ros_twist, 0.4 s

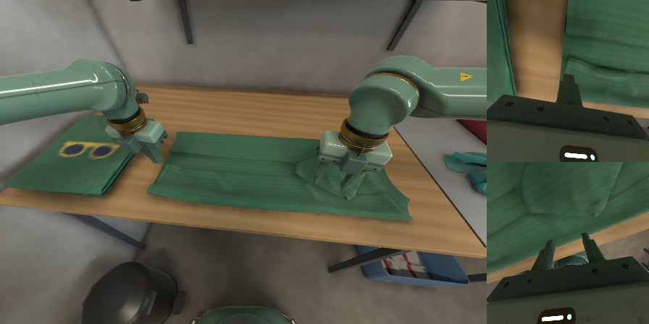R 440 -206 87, -7 1 -100, -29 -96 1, 52. L 526 242 70, 6 -1 -100, -18 -98 0, 0. Base. Head 0 50. Camera 225 0 414, 64 0 -77, 0 -100 0

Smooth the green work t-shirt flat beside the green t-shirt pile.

right_twist: {linear: {x: 0.000, y: 0.000, z: 0.000}, angular: {x: 0.00, y: 0.00, z: 0.00}}
right_gripper: {position: 0.052}
left_twist: {linear: {x: 0.014, y: -0.054, z: 0.001}, angular: {x: 0.01, y: -0.02, z: -0.11}}
left_gripper: {position: 0.004}
cmd_vel: {linear: {x: 0.007, y: 0.002}, angular: {z: 0.092}}
head: {pan: 0.00, tilt: 0.00}
